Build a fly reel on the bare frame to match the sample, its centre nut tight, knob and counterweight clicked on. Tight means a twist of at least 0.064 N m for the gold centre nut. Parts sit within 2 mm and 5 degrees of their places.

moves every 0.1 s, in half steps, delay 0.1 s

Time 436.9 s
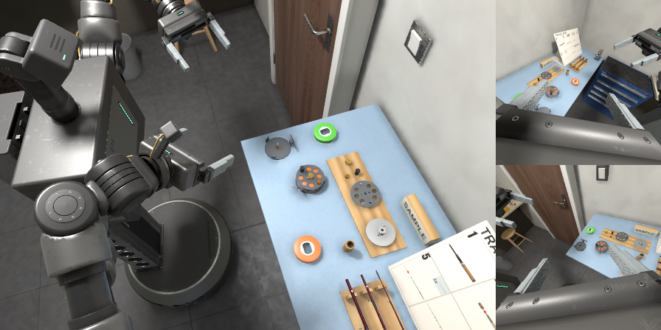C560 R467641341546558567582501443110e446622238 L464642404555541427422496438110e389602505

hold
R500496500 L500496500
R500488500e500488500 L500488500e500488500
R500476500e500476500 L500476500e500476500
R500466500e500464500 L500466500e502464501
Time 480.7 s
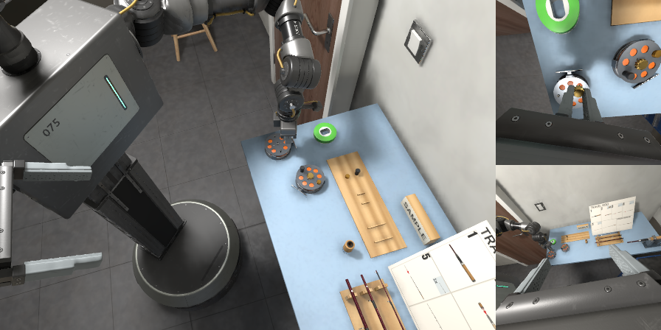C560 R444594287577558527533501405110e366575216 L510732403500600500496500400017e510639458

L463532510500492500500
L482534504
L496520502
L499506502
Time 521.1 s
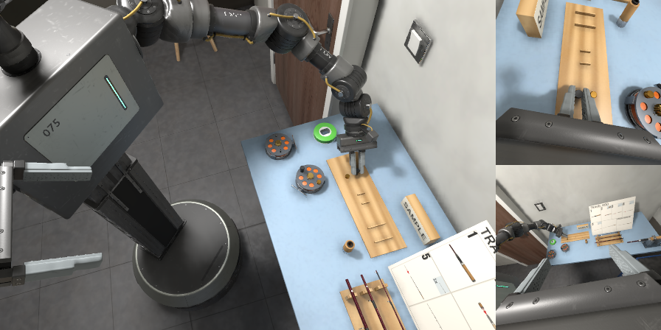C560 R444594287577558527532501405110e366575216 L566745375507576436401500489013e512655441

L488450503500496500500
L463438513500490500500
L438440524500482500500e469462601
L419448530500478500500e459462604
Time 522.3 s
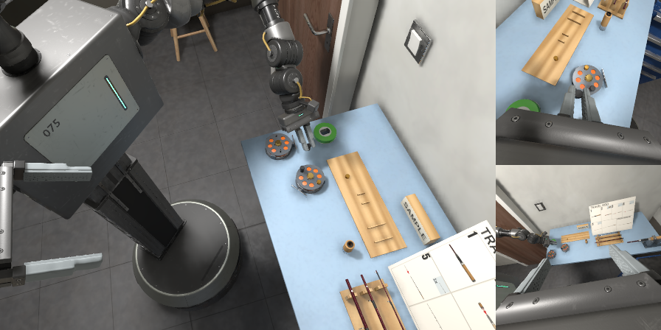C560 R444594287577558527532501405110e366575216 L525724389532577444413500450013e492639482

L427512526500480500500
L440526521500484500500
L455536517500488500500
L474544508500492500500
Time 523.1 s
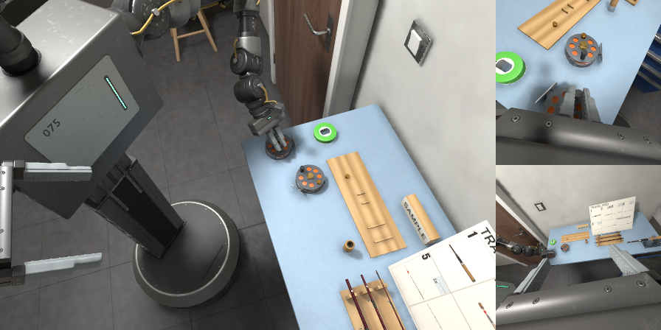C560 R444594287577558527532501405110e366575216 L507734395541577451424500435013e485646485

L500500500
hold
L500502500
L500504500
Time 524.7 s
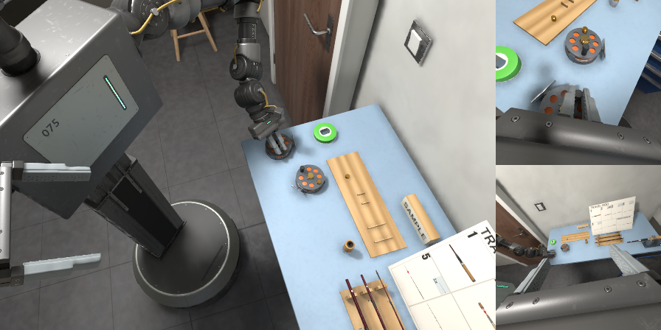C560 R444594287577558527532501405110e366575216 L507739395542576450424500435013e486649483

L499500502
L499494502
hold
hold
L500496500
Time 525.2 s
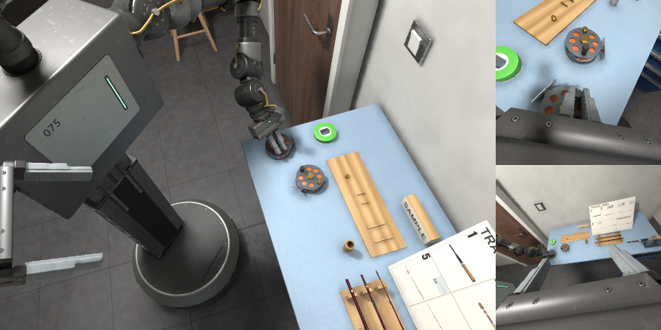C560 R444594287577558527532501405110e366575216 L506738395541577451424500436013e486649483

hold
hold
hold
L500502500500500500522
L500504500
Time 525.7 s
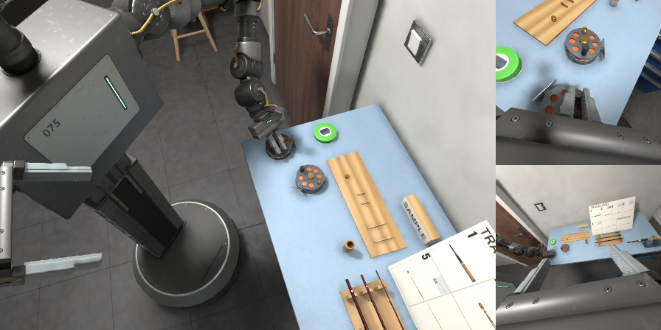C560 R444594287577558527532501405110e366575216 L507738395541577451424500436013e486648483

hold
L500498500
L501478498500502500500
L511456495500504500500
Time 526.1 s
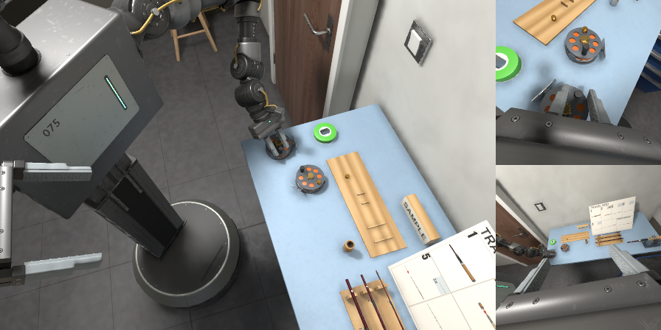C560 R444594287577558527532501405110e366575216 L507738395541577451424500436035e486649483

L538452485500512500500
L564462472500520500500
L583476464500526500500
L587484462500530500500
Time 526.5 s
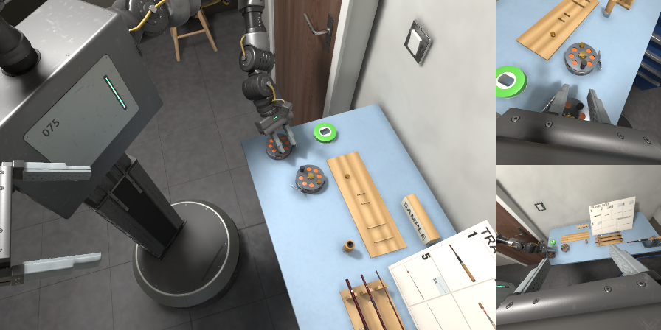C560 R444594287577558527532501405110e366575216 L514730392538576447419500442035e488642484

L590488461502530501500
L591490462502530501500
L589494463500528500500
L586498463500528500500e545510441
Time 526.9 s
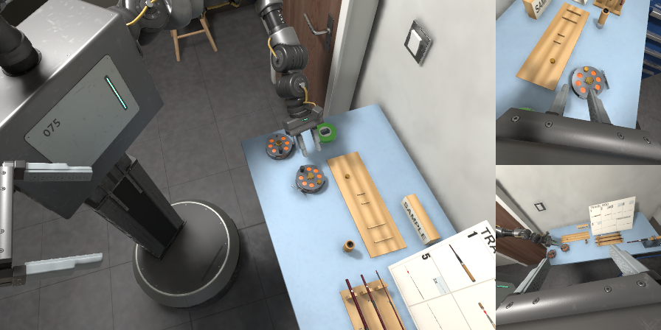C560 R444594287577558527532501405110e366575216 L532727384525577441408500461035e496642477

L580506464500526500500e547510435
L579512466500526500500
L566526474501522498500
L556534477501518498500
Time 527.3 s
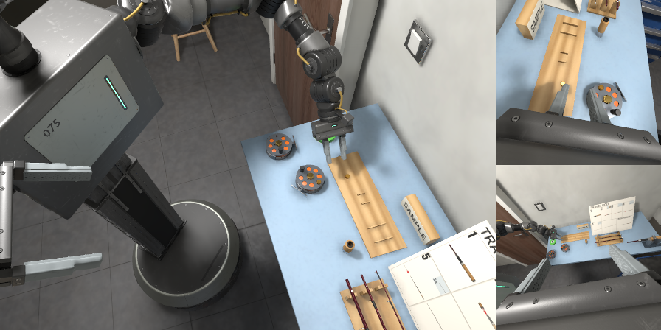C560 R444594287577558527532501405110e366575216 L549729377513576437402499479035e505645464

L535544486501512498500
L517542493
L504528501
L502510501500500500500
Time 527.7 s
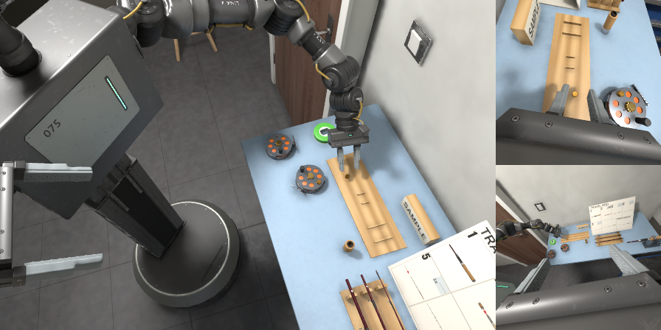C560 R444594287577558527532501405110e366575216 L558737374507576436401500489035e510650452

hold
hold
L500516493
L501532488
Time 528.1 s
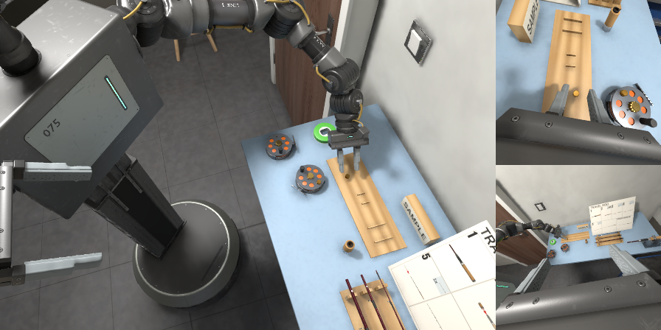C560 R444594287577558527532501405110e366575216 L558738374507576436401500489035e510651451

L500540490
L501536496
L498522499
hold
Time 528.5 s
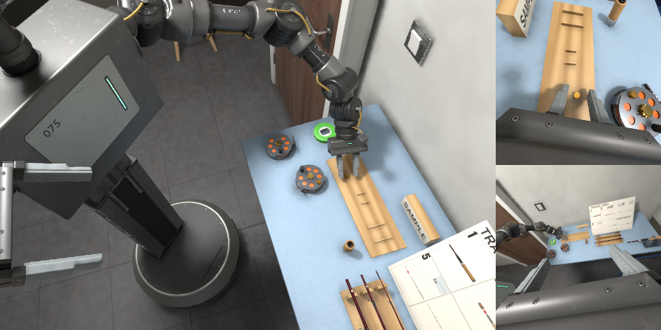C560 R444594287577558527532501405110e366575216 L558745372507577436401500489035e510655447

L500500500
hold
hold
L500500500502500501464
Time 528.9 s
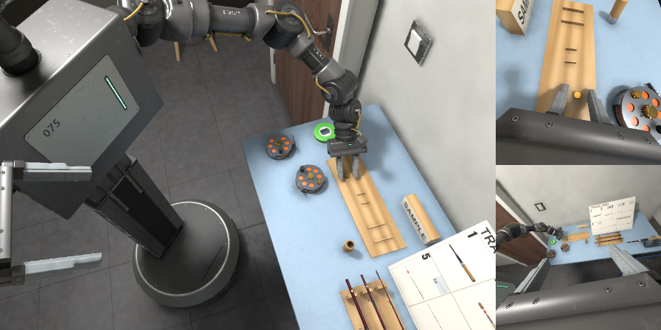C560 R444594287577558527532501405110e366575216 L558746372507576436401500489035e510656446

hold
L500498500500500500500
hold
hold
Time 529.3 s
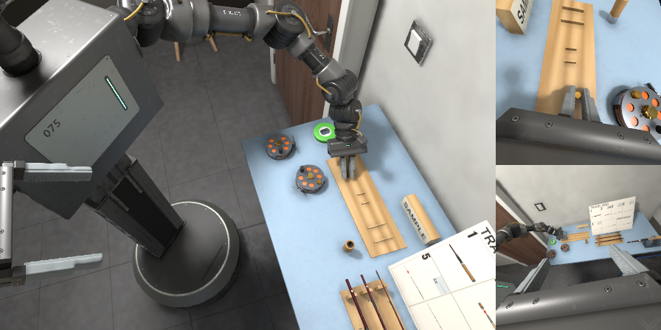C560 R444594287577558527532501405110e366575216 L558746372507577436401500489012e510656446

hold
L500496500
L499472502500498500500
L494444505500496500500
L477428518500490500500
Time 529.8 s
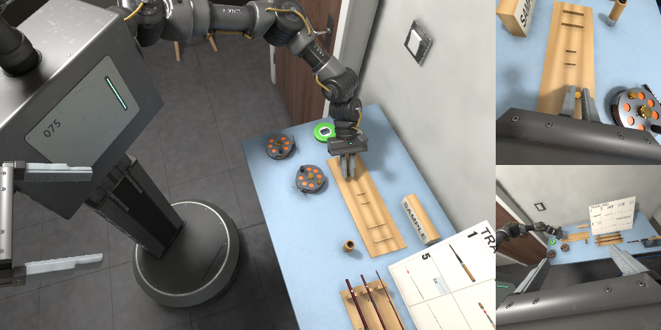C560 R444594287577558527532501405110e366575216 L558742372508577436401500488012e510654447

L455428532500482500500
L437440546500474500500
L424460554499468502500
L418478559497464500500
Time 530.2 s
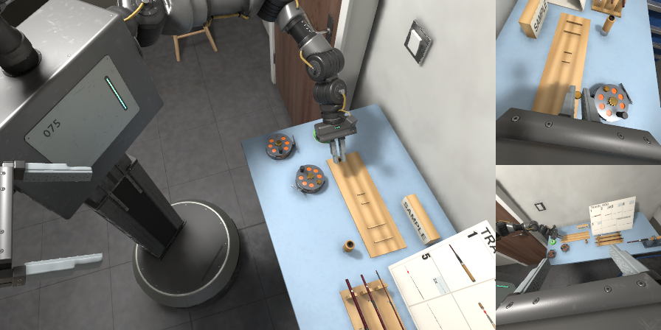C560 R444594287577558527533501405110e366575216 L548729379517577439404501473012e505646464

L414492561498462499500
L412500564500462500500
L414506564500462500500
L419510560500464500500
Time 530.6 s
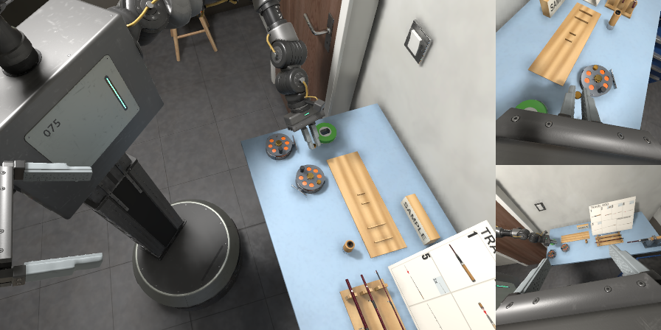C560 R444594287577558527533501405110e366575216 L530727392533577445414500448012e493640480

L421512559500464500500
L426514555498468499500
L431516551498470499500
L440520545500472500500
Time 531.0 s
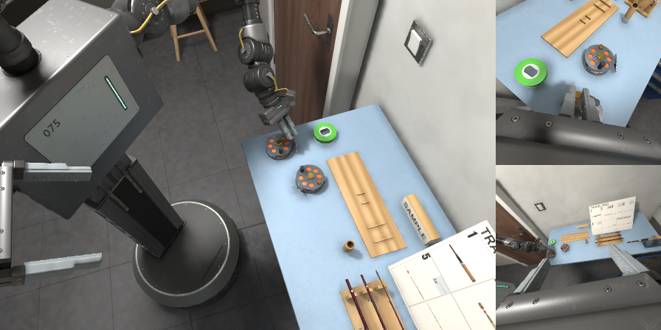C560 R444594287577558527532501405110e366575216 L514730404546577455430500429012e485638488

L448526541500476500500
L466534527500484500500
L482538514
L495528504
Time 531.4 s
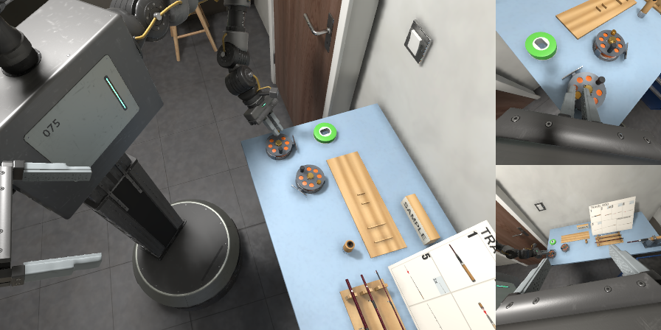C560 R444594287577558527532501405110e366575216 L505735411552577462441500419012e481643490

hold
hold
hold
L498500499
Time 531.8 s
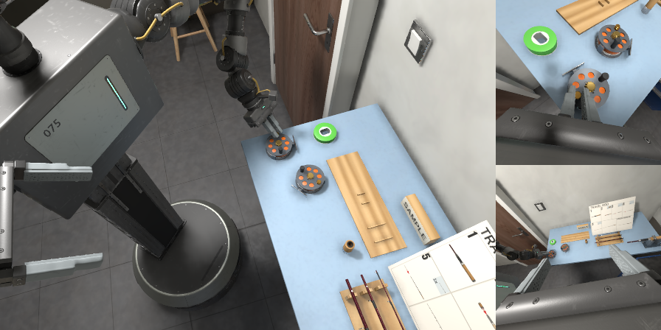C560 R444594287577558527532501405110e366575216 L505738412552577462441500419012e480646489

L499502502
L499504502e506500495
L500508500
L501510498
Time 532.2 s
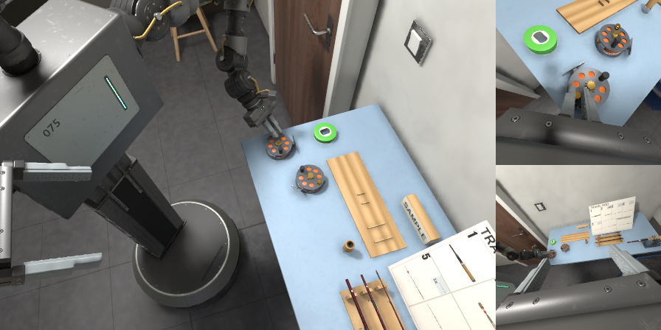C560 R444594287577558527532501405110e366575216 L504738412552577462441500419012e481646488

L500512500
L500512500
L498510499
hold
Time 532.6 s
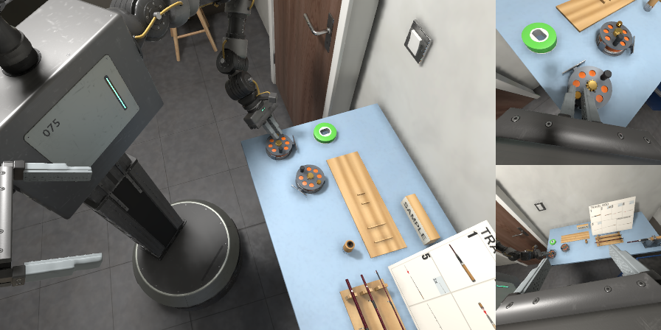C560 R444594287577558527532501405110e366575216 L504740412552576462441500419012e481647488

hold
hold
L500500500
L500494500
L500492500
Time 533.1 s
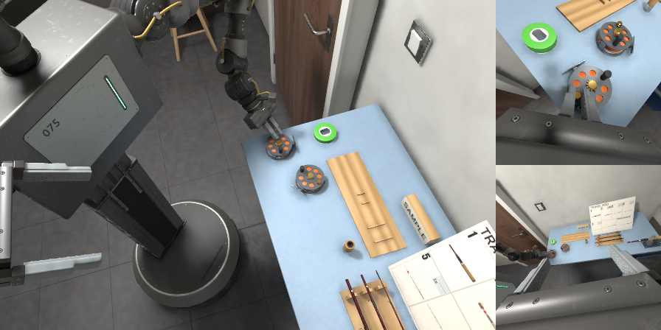C560 R444594287577558527532501405110e366575216 L504740412552576462441500419012e481647488

hold
hold
hold
L498502499500500500530
L500504500
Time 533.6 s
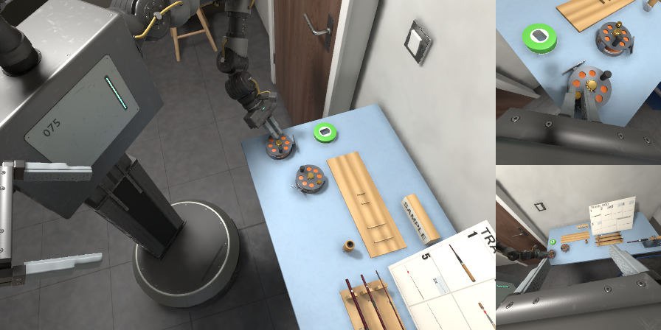C560 R444594287577558527532501405110e366575216 L504740412552577463441500419012e481647488

hold
L499496502
L497476500
L498454499
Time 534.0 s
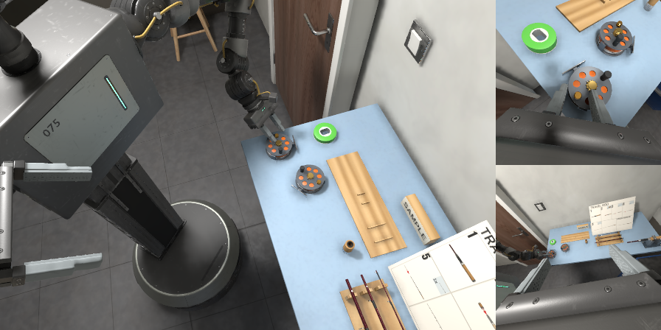C560 R444594287577558527532501405110e366575216 L504740412552577463441500419042e481647488

L500432500
L500422500
L500430500
L500448500
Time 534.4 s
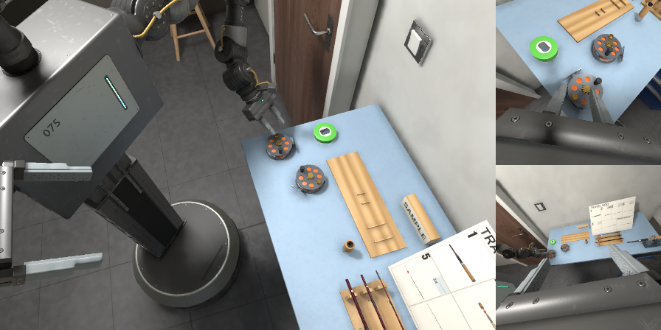C560 R444594287577558527532501405110e366575216 L504727412552577463441500419042e481637491

L500472500
hold
L501500498
hold
